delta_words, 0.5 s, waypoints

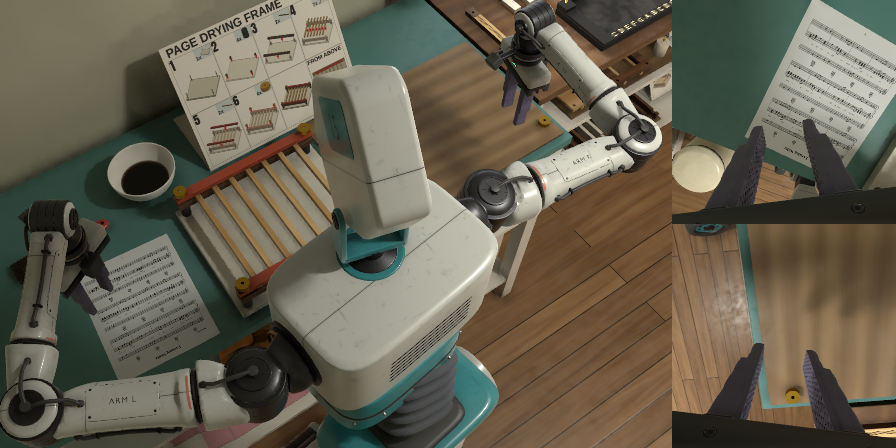R 365 1293 1135, 2 100 1, -35 0 94, 44. L -463 1269 673, 0 100 0, 42 0 91, 42. Base. Camera 1438, -1 84 55, 100 2 0

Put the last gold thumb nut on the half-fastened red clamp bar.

R right 89 down 18 away 64 ccw 19 close 1 L right 0 tipaway 0 B500500500
